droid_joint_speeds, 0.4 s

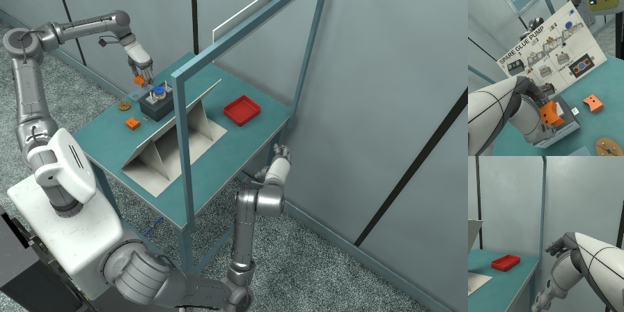R joints 27 24 -3 129 38 -74 41, 645 -167 164, 34 63 -70, 89 2 45, 104, tips 9 -10 133, 25 112 135, 7 113 135, -11 113 131. L joints 95 88 -94 86 144 -75 -74, 583 450 163, -1 0 -100, -11 99 0, 39, tips 14 -22 134, 26 -77 135, 7 -78 135, -11 -46 60. Torso joints 640. Base. Camera -19 -591 1220, 45 39 -80, 70 -71 5

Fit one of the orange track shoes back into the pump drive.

[0.00, 0.00, 0.00, 0.01, 0.00, -0.01, 0.01, 0.00, 0.000, 0.000, 0.000, 0.000, 0.000, 0.000, 0.000, 0.000, 0.000, 0.000, 0.000, 0.000, -0.01, -0.52, 0.01, -0.62, 0.04, -0.08, -0.05, 0.76, 0.000, 0.000, 0.000, 0.000, 0.000, 0.000, 0.000, 0.000, 0.000, 0.000, 0.000, 0.000, -0.001, 0.000, 0.000, 0.000]
